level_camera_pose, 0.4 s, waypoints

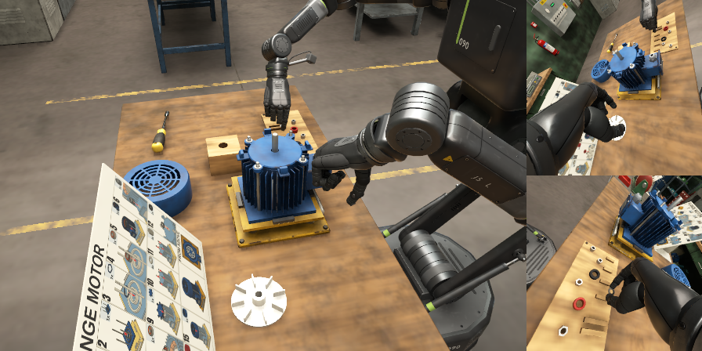R 49 640 1014, 0 100 0, 2 0 -100, 3, tips 15 33 124, 16 59 125, 7 44 67, -10 42 59, -22 40 54. L 125 459 509, 0 100 0, 72 0 -69, 22, tips 15 -21 124, 15 -72 125, 6 -44 74, -10 -40 66, -21 -39 59. Base. Camera 702, -1 64 77, 100 1 0
R512660504500600500502500400003t500500500i500500500m500500500r500500500l500500500 L531615377500600500572500431022t500500500i500500500m500500500r500500500l500500500 B500500500

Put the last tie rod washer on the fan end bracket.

R513635474500600500503500400000t501505499i501496498r500500501 Li500499500
